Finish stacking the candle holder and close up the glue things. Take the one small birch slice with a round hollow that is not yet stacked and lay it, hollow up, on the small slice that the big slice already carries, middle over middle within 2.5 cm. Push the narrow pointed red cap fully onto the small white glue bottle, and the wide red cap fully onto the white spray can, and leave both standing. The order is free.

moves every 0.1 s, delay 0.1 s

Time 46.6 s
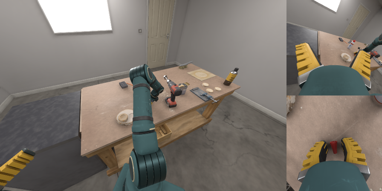C540 R510659407456590501500499600037e497558355 L403578274486507599596475516087e444516176

hold
R499502500500500500490
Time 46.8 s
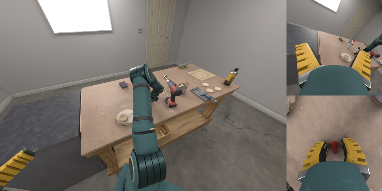C540 R510659407456590501500500600037e497558355 L403578274486507599596475516087e444516176

R499502500500500500490
R499502500500500500490
hold
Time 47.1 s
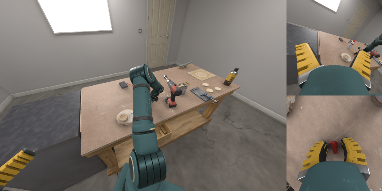C540 R510659407456590500500500600036e497558355 L403578274486507599596475516087e444516176

R499503501500500500476
hold
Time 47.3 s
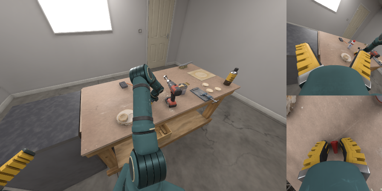C540 R510659407456590500500500600028e497558355 L403578274486507599596475516087e444516176

R499503502501500500500
hold
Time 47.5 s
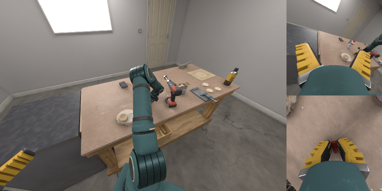C540 R510658407456590500500500600014e497558355 L403578274486507599596475516087e444516176

hold
hold
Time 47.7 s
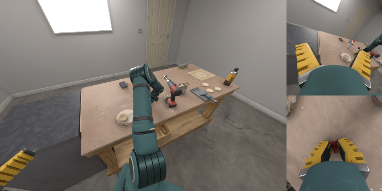C540 R510658407456590500500500600014e497557355 L403578274486507599596475516087e444516176

hold
Re507499500
Re512497499
